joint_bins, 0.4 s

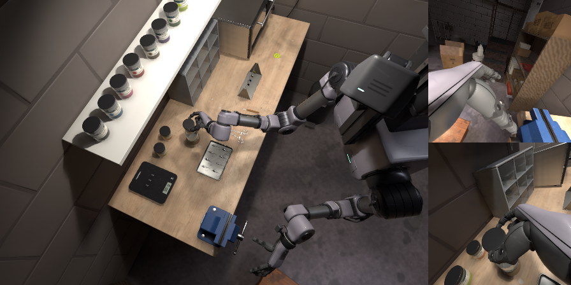R joints 24 -1 95 136 78 -67, 657 -290 1064, 79 -9 -61, -17 -98 -8, 35, tips 15 12 124, 23 80 126, 5 45 63, -12 43 55, -28 40 51. L joints -15 -4 127 -35 -60 94, 443 335 1065, 75 -14 -65, -21 -98 -3, 96, tips 15 12 123, 26 -105 124, 5 -106 125, -16 -106 122, -40 -102 103. Torso joints 576. Base. Camera 531 308 2167, 2 -40 -92, -99 10 -6

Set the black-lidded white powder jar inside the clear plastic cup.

123 128 109 124 111 145 53 128 128 128 128 128 128 128 128 128 128 128 128 128 128 128 128 128 128 128 128 128 255 128 128 128 128 128 128 128 128 128 128 128 128 128 128 128 128 128 128 128
